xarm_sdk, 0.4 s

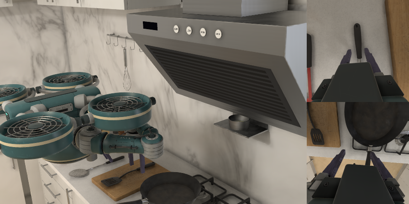R 238 -161 223, 0 0 -100, 0 -100 0, 80. L 343 328 29, 44 0 -90, 1 -100 0, 42. Camera -482 -1370 1000, 53 78 -32, 81 -58 -5
right.set_servo_cartesian([238.4, -160.9, 223.4, 180.0, 0.0, 0.0])
right.set_gripper_position(850)
left.set_servo_cartesian([343.3, 328.3, 29.3, 179.9, -26.2, 0.4])
left.set_gripper_position(448)

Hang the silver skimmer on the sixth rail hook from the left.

right.set_servo_cartesian([238.6, -160.9, 223.7, 180.0, 0.0, 0.0])
left.set_servo_cartesian([345.5, 329.0, 15.5, 179.9, -26.2, 0.4])
